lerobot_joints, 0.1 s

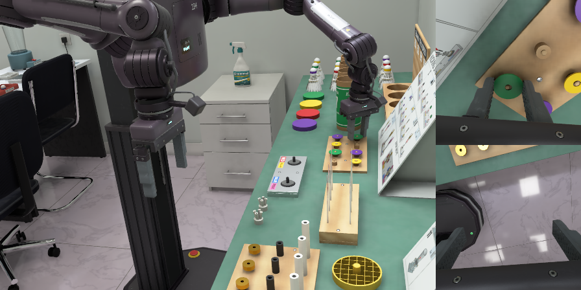R joints 26 116 -33 111 -77 20 100, 322 -516 234, 0 0 -100, 0 -100 0, 110. L joints 91 24 -124 66 -66 14 88, 555 229 29, -8 9 -99, -72 -69 0, 36. Torso joints 732. Camera 771 -1191 618, -41 83 -38, 91 40 -11
{"right_j1.pos": 25.9, "right_j2.pos": 115.7, "right_j3.pos": -32.9, "right_j4.pos": 110.9, "right_j5.pos": -77.2, "right_j6.pos": 19.9, "right_j7.pos": 100.3, "right_grip.pos": 100, "left_j1.pos": 91.2, "left_j2.pos": 23.7, "left_j3.pos": -123.9, "left_j4.pos": 65.8, "left_j5.pos": -66.2, "left_j6.pos": 13.9, "left_j7.pos": 87.7, "left_grip.pos": 32, "t1.pos": 731.6}

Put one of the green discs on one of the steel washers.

{"right_j1.pos": 25.9, "right_j2.pos": 115.7, "right_j3.pos": -32.9, "right_j4.pos": 110.9, "right_j5.pos": -77.2, "right_j6.pos": 19.8, "right_j7.pos": 100.3, "right_grip.pos": 100, "left_j1.pos": 91.2, "left_j2.pos": 23.7, "left_j3.pos": -123.9, "left_j4.pos": 65.8, "left_j5.pos": -66.3, "left_j6.pos": 13.9, "left_j7.pos": 87.7, "left_grip.pos": 23, "t1.pos": 731.6}
